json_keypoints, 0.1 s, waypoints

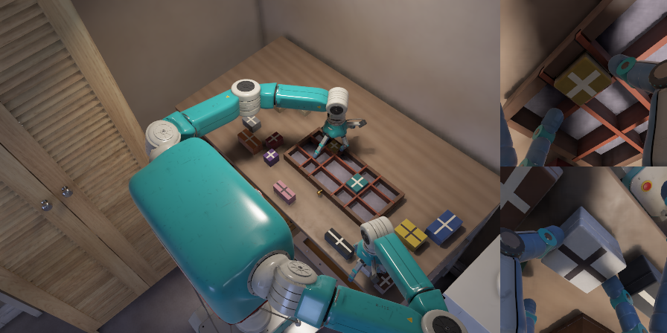R 321 -290 41, 0 0 -100, 0 100 0, 47, tips 0 -29 123, 75 0 121, 0 31 123, -76 0 122. L 557 86 66, 0 0 -100, 0 -100 0, 56, tips 0 34 123, 94 0 110, 0 -35 124, -96 0 109. Base. Camera -121 -517 1261, 27 50 -82, 77 -62 -13
{"right": {"points": [321.1, -289.7, 160.8, 321.3, -322.9, 40.7, 321.1, -256.3, 40.8], "thumb": [0.0, -29.0, 123.3], "index": [75.3, 0.0, 121.3], "middle": [0.0, 31.0, 122.8], "ring": [-75.8, 0.0, 122.1]}, "left": {"points": [557.8, 85.3, 186.2, 557.4, 47.8, 66.1, 557.3, 123.4, 66.3], "thumb": [0.0, 34.3, 123.2], "index": [94.4, 0.0, 110.2], "middle": [0.0, -34.6, 123.6], "ring": [-96.2, 0.0, 108.6]}, "base": [0.0, 0.0, 0.000]}

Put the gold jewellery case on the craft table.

{"right": {"points": [321.3, -289.9, 161.5, 320.8, -316.5, 41.6, 321.2, -263.4, 41.5], "thumb": [0.0, -17.7, 119.7], "index": [76.0, 0.0, 121.3], "middle": [0.0, 15.0, 117.9], "ring": [-76.3, 0.0, 121.6]}, "left": {"points": [557.1, 85.1, 182.2, 557.1, 48.4, 62.1, 557.0, 122.7, 62.3], "thumb": [0.0, 32.3, 123.2], "index": [95.4, 0.0, 109.5], "middle": [0.0, -32.2, 123.5], "ring": [-97.1, 0.0, 108.3]}, "base": [-0.1, 0.0, 0.000]}
